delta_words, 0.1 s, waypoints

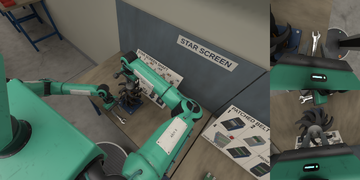R -20 686 501, 1 100 0, -73 0 68, 36. L -110 891 388, 41 84 -36, -66 0 -75, 42. Base. Camera 956, 1 83 55, 100 -2 0

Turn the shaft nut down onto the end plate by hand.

R up 1 near 1 ccw 22 L right 0 tipaway 0 B500500500
